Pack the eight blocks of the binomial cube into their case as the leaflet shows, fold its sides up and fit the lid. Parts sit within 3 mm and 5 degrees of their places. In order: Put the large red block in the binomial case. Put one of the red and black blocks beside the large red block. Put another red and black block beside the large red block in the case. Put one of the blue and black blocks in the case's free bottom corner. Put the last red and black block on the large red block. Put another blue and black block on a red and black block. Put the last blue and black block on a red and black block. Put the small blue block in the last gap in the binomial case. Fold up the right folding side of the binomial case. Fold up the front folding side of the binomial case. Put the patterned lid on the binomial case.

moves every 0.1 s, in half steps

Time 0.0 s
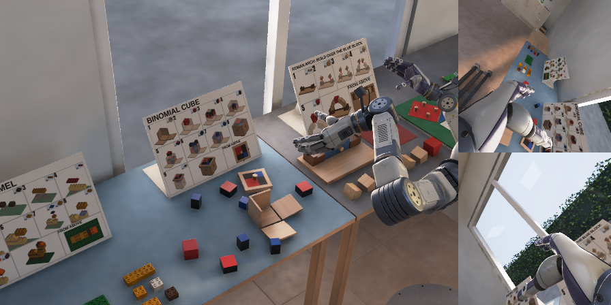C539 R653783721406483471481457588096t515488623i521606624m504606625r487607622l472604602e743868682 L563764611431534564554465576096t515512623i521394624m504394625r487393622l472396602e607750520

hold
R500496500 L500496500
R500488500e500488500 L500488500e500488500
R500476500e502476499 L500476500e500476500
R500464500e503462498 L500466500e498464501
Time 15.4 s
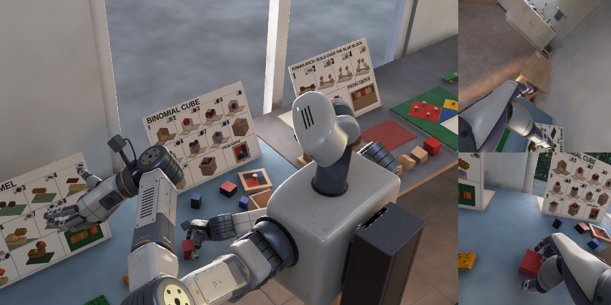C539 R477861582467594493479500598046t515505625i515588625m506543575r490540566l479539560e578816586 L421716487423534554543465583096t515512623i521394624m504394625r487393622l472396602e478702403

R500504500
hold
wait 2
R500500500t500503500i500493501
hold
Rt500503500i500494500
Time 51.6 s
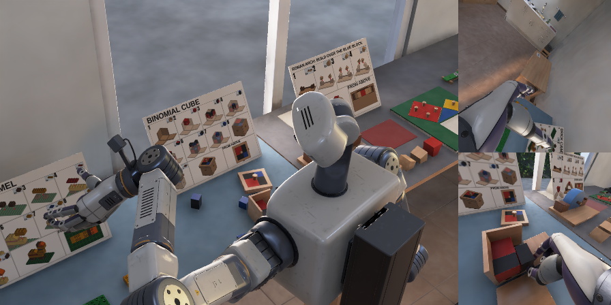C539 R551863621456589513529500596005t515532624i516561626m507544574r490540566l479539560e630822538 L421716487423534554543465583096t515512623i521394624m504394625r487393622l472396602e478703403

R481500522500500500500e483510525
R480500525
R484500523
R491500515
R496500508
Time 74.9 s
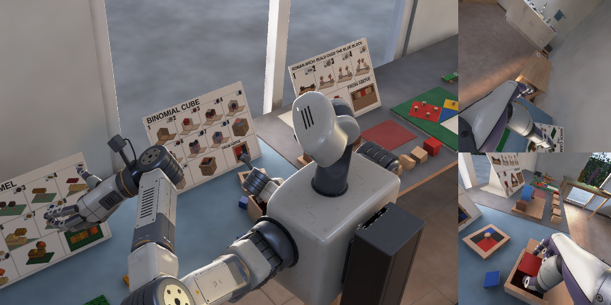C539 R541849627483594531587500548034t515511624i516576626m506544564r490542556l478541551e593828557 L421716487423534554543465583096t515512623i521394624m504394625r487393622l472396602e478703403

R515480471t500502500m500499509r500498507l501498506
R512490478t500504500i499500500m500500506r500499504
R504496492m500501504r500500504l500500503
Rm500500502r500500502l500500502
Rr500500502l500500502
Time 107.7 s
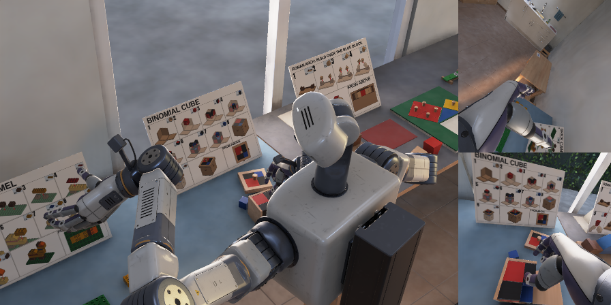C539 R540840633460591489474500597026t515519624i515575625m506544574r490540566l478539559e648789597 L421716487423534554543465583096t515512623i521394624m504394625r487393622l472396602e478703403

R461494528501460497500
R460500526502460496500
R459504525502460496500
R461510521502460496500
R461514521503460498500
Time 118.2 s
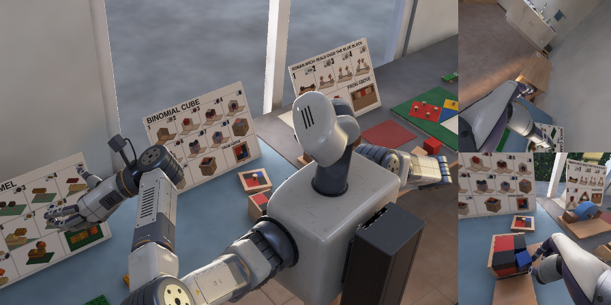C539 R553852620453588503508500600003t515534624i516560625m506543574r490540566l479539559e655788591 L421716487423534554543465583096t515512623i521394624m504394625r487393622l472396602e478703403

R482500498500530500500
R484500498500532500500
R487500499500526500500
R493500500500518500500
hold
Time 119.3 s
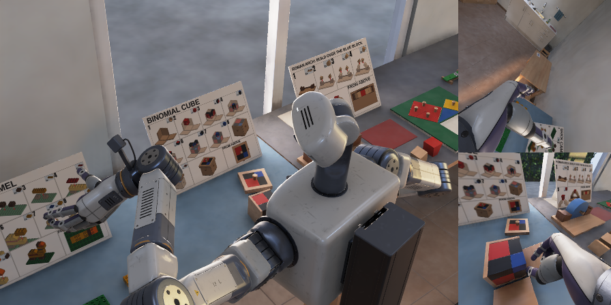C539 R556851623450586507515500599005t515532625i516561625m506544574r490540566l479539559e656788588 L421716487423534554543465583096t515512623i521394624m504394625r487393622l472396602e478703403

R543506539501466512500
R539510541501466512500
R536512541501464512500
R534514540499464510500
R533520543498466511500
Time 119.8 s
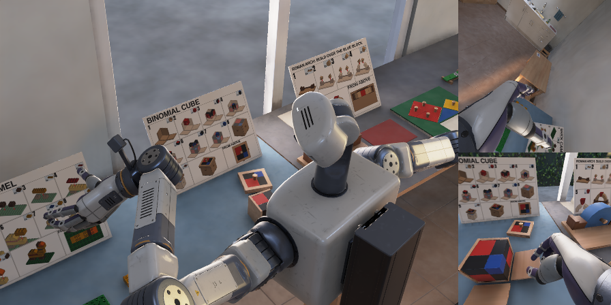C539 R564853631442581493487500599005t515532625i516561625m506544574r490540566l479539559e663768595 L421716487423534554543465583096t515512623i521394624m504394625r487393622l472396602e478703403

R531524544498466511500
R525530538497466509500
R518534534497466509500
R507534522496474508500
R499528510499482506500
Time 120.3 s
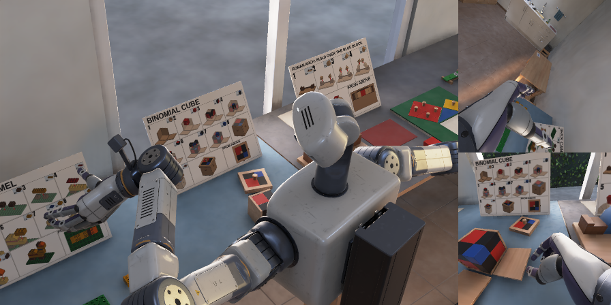C539 R571861641440575471457500590005t515532625i516561625m506544574r490540566l479539559e661776592 L421716487423534554543465583096t515512623i521394624m504394625r487393622l472396602e478703403

R497516502499492503500
hold
R500500500500500500500
hold
hold
R496510498
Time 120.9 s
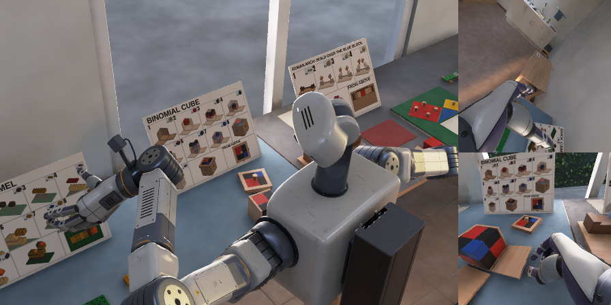C539 R570863641441574469453499588005t515532625i516561625m506544574r490540566l479539559e660779592 L421716487423534554543465583096t515512623i521394624m504394625r487393622l472396602e478703403

R494518494499500498500e494518494
R488516493e493516497
R485502491e497504502
R482482490e501484509
R482466490e505468516
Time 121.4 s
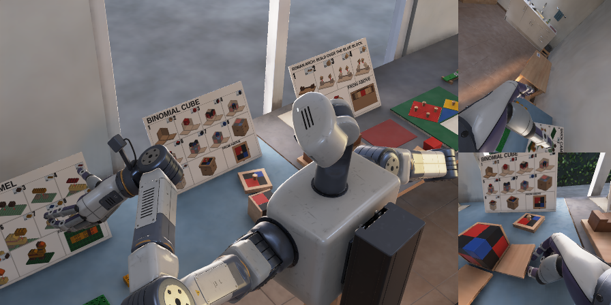C539 R567864639441574468453500588005t515532625i516561625m506544574r490540566l479539559e659780592 L421716487423534554543465583096t515512623i521394624m504394625r487393622l472396602e478703403

R475456488e505458523
R469454482
R458458477
R453466476
R449474474
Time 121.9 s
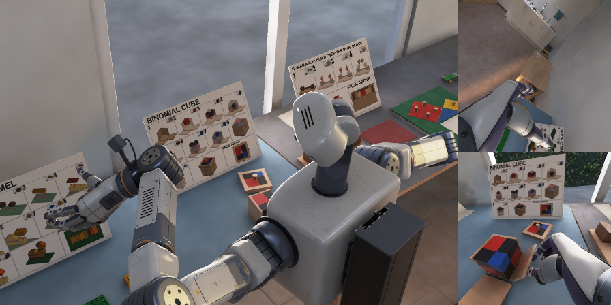C539 R559854634441575469453500588005t515532625i516561625m506544574r490540566l479539559e658770600 L421716487423534554543465583096t515512623i521394624m504394625r487393622l472396602e478703403

R452482474
R463490481
R479496490
R492500496
hold
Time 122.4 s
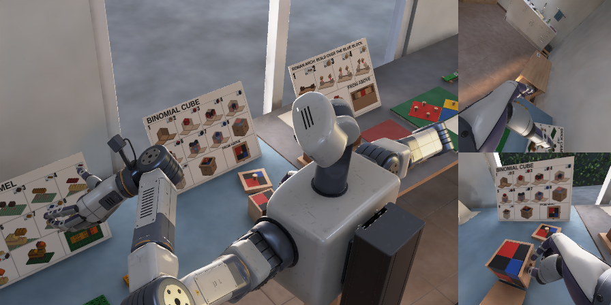C539 R551851631441575469453500588005t515532625i516561625m506544574r490540566l479539559e654768604 L421716487423534554543465583096t515512623i521394624m504394625r487393622l472396602e478703403

hold
hold
R512494497500516500500
R524486493500530500500
R531486482500538500500
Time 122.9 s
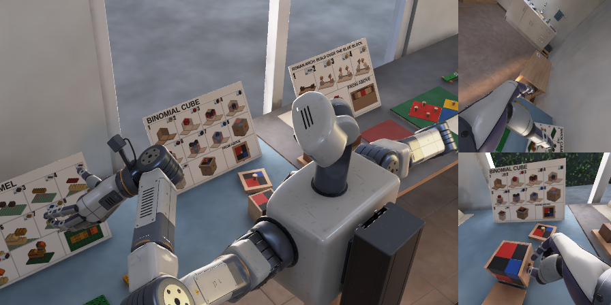C539 R552851630439575473459500591005t515532625i516561625m506544574r490540566l479539559e657767603 L421716487423534554543465583096t515512623i521394624m504394625r487393622l472396602e478703403

R525490472501538502500e527506468
R518498462501538502500e522526461
R513502458500538500500e518536459
R507504457500538500500e512548456
R506506455500540500500
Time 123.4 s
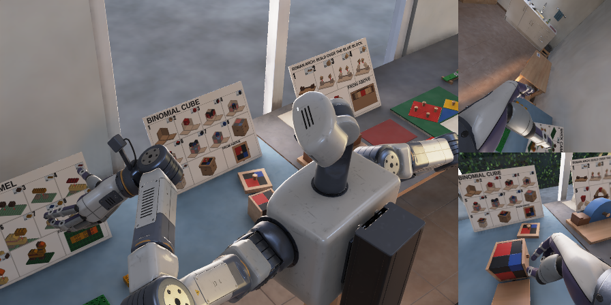C539 R558849622433574497495500600005t515532625i516561625m506544574r490540566l479539559e662773593 L421716487423534554543465583096t515512623i521394624m504394625r487393622l472396602e478703403

R504508455500540500500
R502508456500538500500
R500510457500538500500
R499510458500538500500e481580428
R497510456500538500500
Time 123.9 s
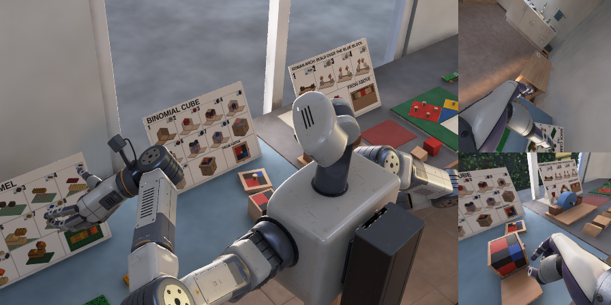C539 R559851612436574520530500595005t515532625i516561625m506544574r490540566l479539559e661792576 L421716487423534554543465583096t515512623i521394624m504394625r487393622l472396602e478703403

R496510457500538500500
R496512457500538500500
R494514458500538500500
R494516458500538500500e448560424
R492516459500538500500e442554430
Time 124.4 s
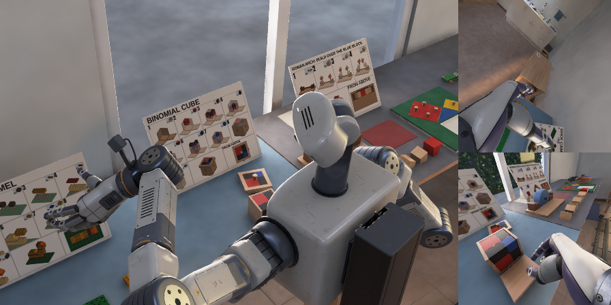C539 R558854601446574540560500580005t515532625i516561625m506544574r490540566l479539559e650810555 L421716487423534554543465583096t515512623i521394624m504394625r487393622l472396602e478703403

R493518461500538500500e438548431
R492518462500538500500e435542430
R490522463500540500500
R489526469500538500500e428530430
R490528481500530500500e440522446
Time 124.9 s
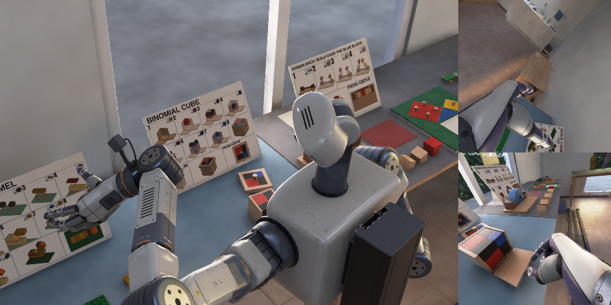C539 R556860593463574556583500555005t515532625i516561625m506544574r490540566l479539559e633820537 L421716487423534554543465583096t515512623i521394624m504394625r487393622l472396602e478703403

R492526491500520500500
R495516496
hold
R500500500
hold
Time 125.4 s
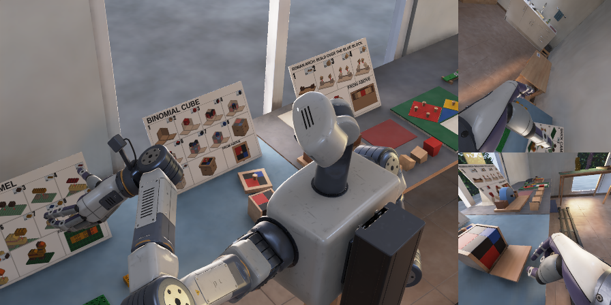C539 R556863592468574559588500548005t515532625i516561625m506544574r490540566l479539559e628822533 L421716487423534554543465583096t515512623i521394624m504394625r487393622l472396602e478703403

hold
R499510506499502498500
R498518511
R494514516
R492502517
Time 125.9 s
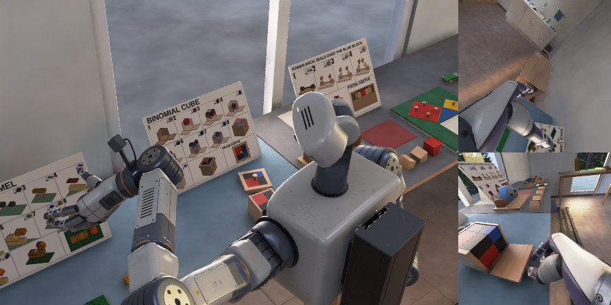C539 R555865594469575559588500547005t515532625i516561625m506544574r490540566l479539559e626823534 L421716487423534554543465583096t515512623i521394624m504394625r487393622l472396602e478703403

R491484515
R489468517
R487456523
R483452533e482508524
R479458540e477510530
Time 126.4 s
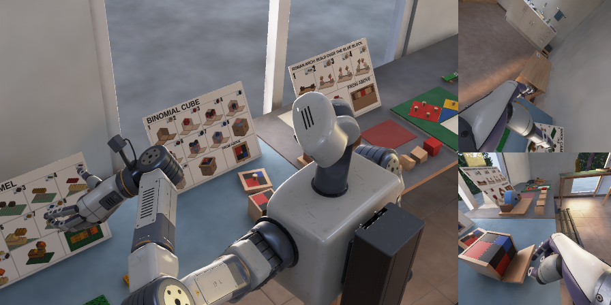C539 R551856600469575559588500547005t515532625i516561625m506544574r490540566l479539559e623824537 L421716487423534554543465583096t515512623i521394624m504394625r487393622l472396602e478703403

R474466548e470512534
R474476551
R473482549
R481490537
R489496519
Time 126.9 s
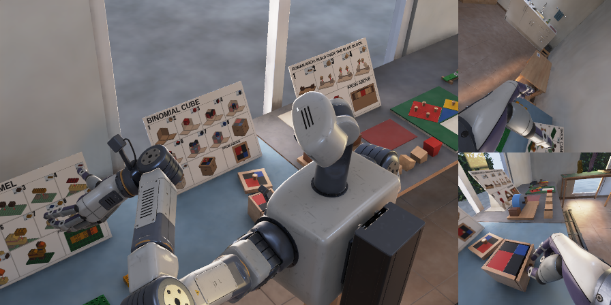C539 R545851611469575559588500547005t515532625i516561625m506544574r490540566l479539559e615827544 L421716487423534554543465583096t515512623i521394624m504394625r487393622l472396602e478703403

R496500508
R498500504
hold
hold
hold
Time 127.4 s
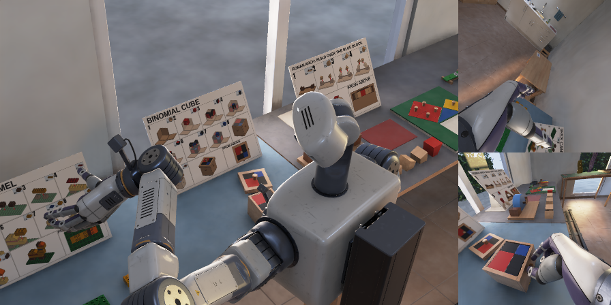C539 R545851612469575559588500547005t514532625i516562625m506544574r490540566l479539559e615827545 L421716487423534554543465583096t515512623i521394624m504394625r487393622l472396602e478703403

hold
R504486495497484499500t501488499i499512500
R509474492493470497500t501485499i499514500
R512466497491462494500t500489500e564482532
R509466506493462493500t500497500i500503500e558480543
R505468518492460491500i500498500
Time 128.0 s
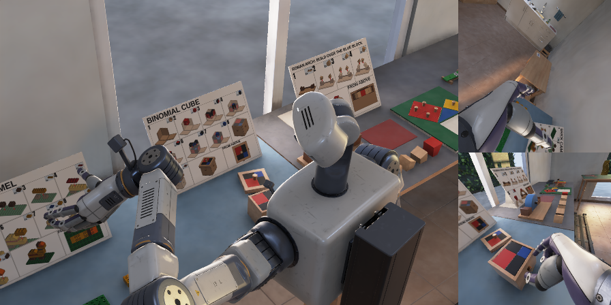C539 R547845611459579546575500566024t515520624i515575625m506543574r490540566l479539559e625824550 L421716487423534554543465583096t515512623i521394624m504394625r487393622l472396602e478703403

R499474527492460491500
R496480534492462491500
R494486538494462492500
R492488539494462492500e535468568
R492490539494462492500e535464571
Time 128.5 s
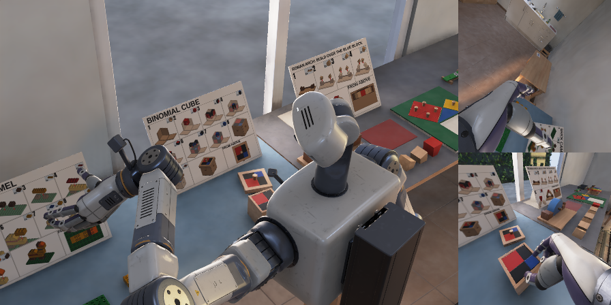C539 R545841618453585526548500588022t515521624i515572625m506543574r490540566l479539559e635818565 L421716487423534554543465583096t515512623i521394624m504394625r487393622l472396602e478703403

R492494539496462491500
R492496542496462491500
R490496540497462488500
R490496540498462489500
R489498538498462489500
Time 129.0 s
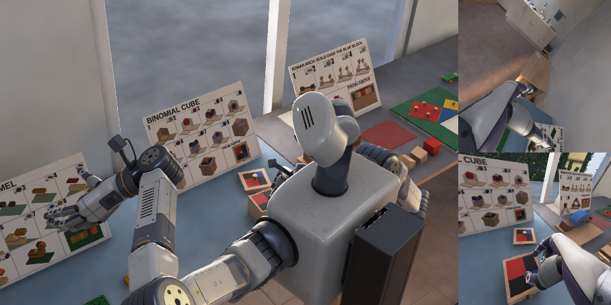C539 R543840628456590508516500599022t515521624i515572625m506543574r490540566l479539559e641808581 L421716487423534554543465583096t515512623i521394624m504394625r487393622l472396602e478703403

R489500538498462489500e516448561
R489500538501462490500
R490500540501462490500
R489502538501462490500
R488502537502462489500
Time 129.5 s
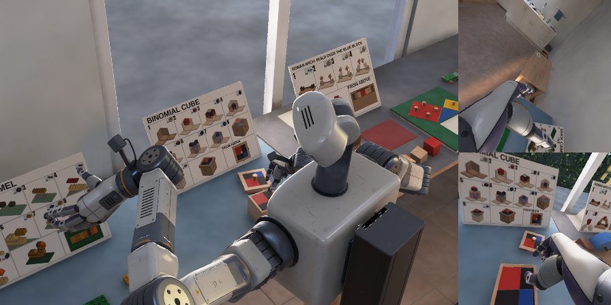C539 R540840637465593494482500598022t515521624i515572625m506543574r490540566l479539559e643795595 L421716487423534554543465583096t515512623i521394624m504394625r487393622l472396602e478702403

R488502537502462489500
R488502537503462491500
R488502537505462489500
R488504537506462491500
R488504537506460491500
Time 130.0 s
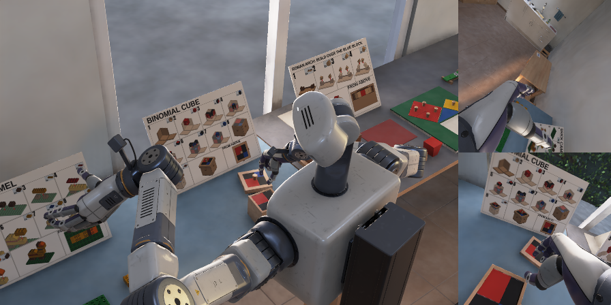C539 R538841646477597487450500587022t515521624i515572625m506543574r490540566l479539559e640787605 L421716487423534554543465583096t515512623i521394624m504394625r487393622l472396602e478702403

R487506535506462491500
R487506535507462493500
R489508534507462493500
R490508535509462492500
R489508534509462492500
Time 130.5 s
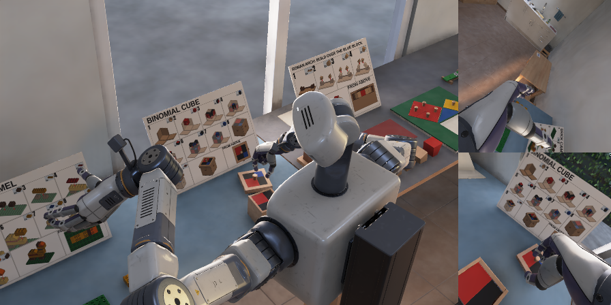C539 R535843655489599487424500565022t515521624i515572625m506543574r490540566l479539559e633784611 L421716487423534554543465583096t515512623i521394624m504394625r487393622l472396602e478702403

R488508532510462493500
R488510532509462496500
R489512534511462495500
R488512532511462495500
R489516531511460495500
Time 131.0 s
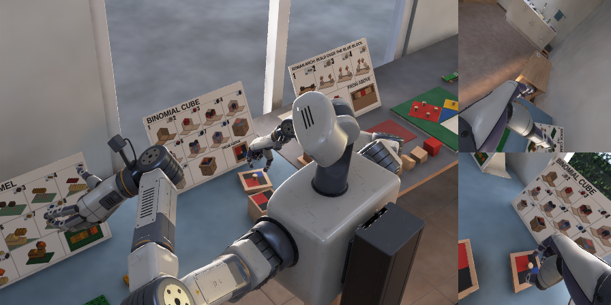C539 R533845663497600493408500539022t515521624i515572625m506543574r490540566l479539559e624786615 L421716487423534554543465583096t515512623i521394624m504394625r487393622l472396602e478702403

R490518528511462498500
R492522524509470499500
R495522518506480498500
R498516511
hold
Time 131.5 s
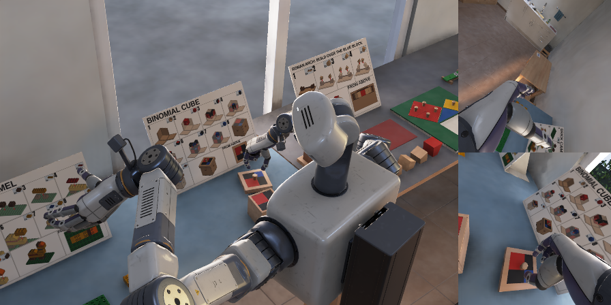C539 R531851669500600499401500514022t515521624i515572625m506543574r490540566l479539559e615788616 L421716487423534554543465583096t515512623i521394624m504394625r487393622l472396602e478702403

hold
hold
Rt500499500i500502500m500500501
Rt500492502i501510502m499501510
Rt500481502i503520502m498514535
Rt500472500i507527500m497544548
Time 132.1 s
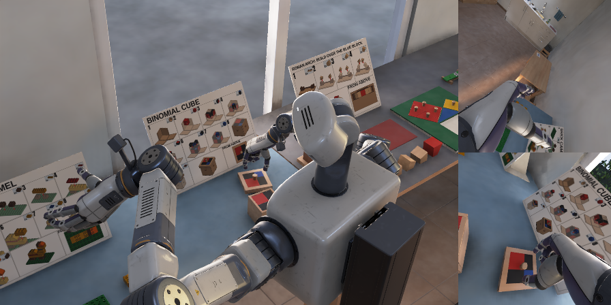C539 R531851670500600499401500514044t515509626i517588628m505548597r490540566l479539559e615788616 L421716487423534554543465583096t515512623i521394624m504394625r487393622l472396602e478703403

Rt500475497i504521497m499558539
Ri506514497m502544517
Rm503524501
Rm502511499
Rt500499500
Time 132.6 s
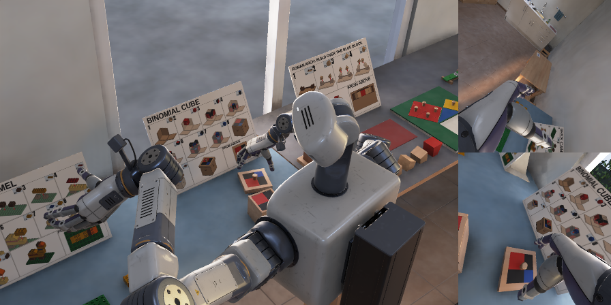C539 R531851670500600499401500515096t515488623i524606624m506605625r490540566l479539559e615788616 L421716487423534554543465583096t515512623i521394624m504394625r487393622l472396602e478703403

hold
hold
R500520500500498500500t500512501i500493501m500492500
R502538499i500488501m500487500
R501546497t500513501i500487501m500487501
R499538498503500501500t500512500i500488500m500487500
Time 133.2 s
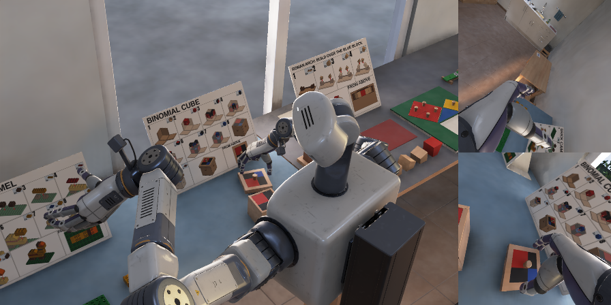C539 R531856669500600499401500514083t515499624i524596626m506597625r490540566l479539559e613791615 L421716487423534554543465583096t515512623i521394624m504394625r487393622l472396602e478703403

R500530500t500513500i500488500m500488500
R502522499t500512500i500489500m500488500
Rt500512500i500489500m500488500
R500504500t500510500i500489500m500488500
Rt501507499i500496499m500497499r500500499
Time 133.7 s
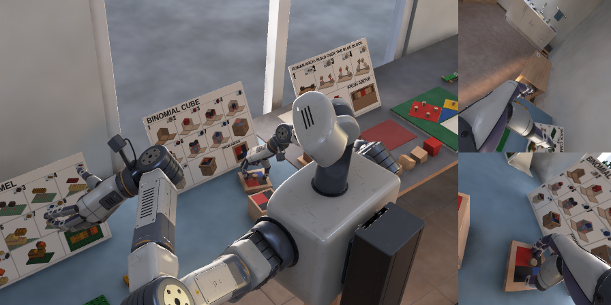C539 R531861669500600500401500514044t515518625i524577626m506576625r490540566l479539559e612793614 L421716487423534554543465583096t515512623i521394624m504394625r487393622l472396602e478702403

Rt500501500i500496500m500496500r500500501
Rt500502500i500497500m500497500r499500500
Rt501513497i499491499m500491498r500500498l500500498
Rt500503500i500499500m500499500r500500499l501500500
Rt500506499i500497499m500497499r500500498l500500499
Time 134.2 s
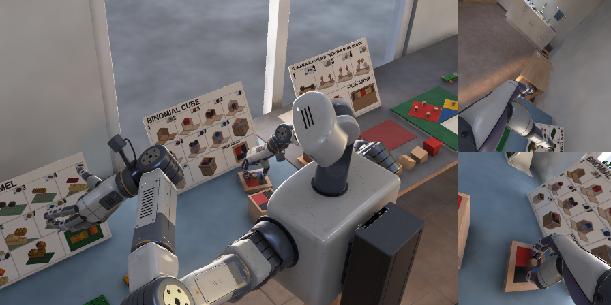C539 R531862669500600500401500514026t516528623i523569625m506569624r490540565l479539558e612793614 L421716487423534554543465583096t515512623i521394624m504394625r487393622l472396602e478702403

Rt499499502i501497501m500497502r500500502l500500501
Ri500496501m500496501l500500501
Rt500501501i500497501m500496501
Rt500505500i500494500m500494500
Ri500493500m500494500
